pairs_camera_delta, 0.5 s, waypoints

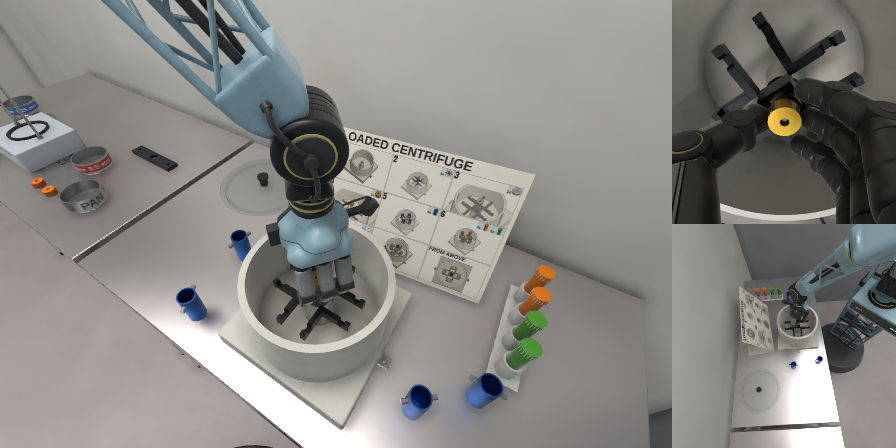R -34 92 540, -1 68 74, 35 69 -63, 29, tips 0 -26 176, 30 18 176, 0 26 179, -30 18 177. Camera 640, 1 -68 -74

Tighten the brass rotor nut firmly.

position x=+1 y=+0 z=+0 rotation rx=+0.4 ry=-39.7 rz=-43.4 grip=+11 thumb thumb_x=+0 thumb_y=-7 thumb_z=-1 index index_x=+0 index_y=+11 index_z=+1 middle middle_x=+0 middle_y=+5 middle_z=-1 ring ring_x=+0 ring_y=+11 ring_z=+1
